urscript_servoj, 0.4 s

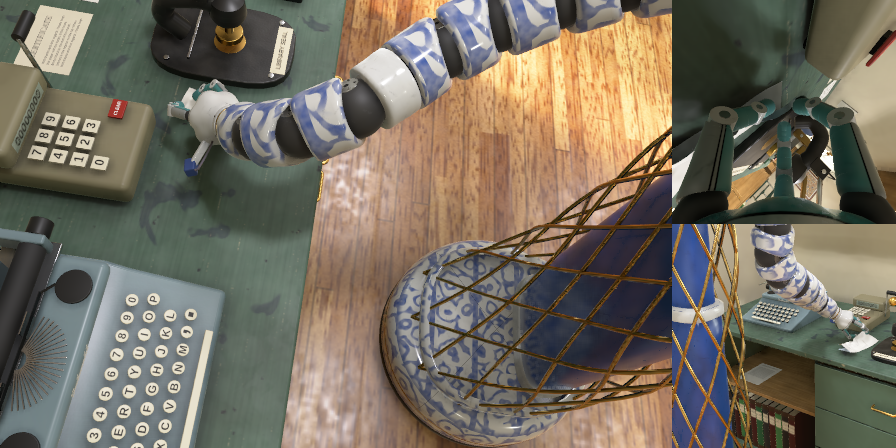R joints -74 4 27 13 1 -27 98, 789 -120 823, 57 -55 -62, 45 -42 79, 25, tips 0 -20 146, 17 10 147, -18 10 147. Torso joints 754. Camera 575 457 1664, -6 -43 -90, -99 -11 12
servoj([-1.2941, 0.0619, 0.4682, 0.2244, 0.0219, -0.4656, 1.7099])
rq_move(211)
set_thumb([0.000, -0.020, 0.146])
set_index([0.017, 0.010, 0.147])
set_middle([-0.018, 0.010, 0.147])
set_torso([0.754])

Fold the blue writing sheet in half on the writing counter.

servoj([-1.2995, 0.0633, 0.4638, 0.2210, 0.0132, -0.4633, 1.7161])
rq_move(243)
set_thumb([0.000, 0.006, 0.133])
set_index([-0.015, -0.009, 0.125])
set_middle([0.013, -0.008, 0.126])
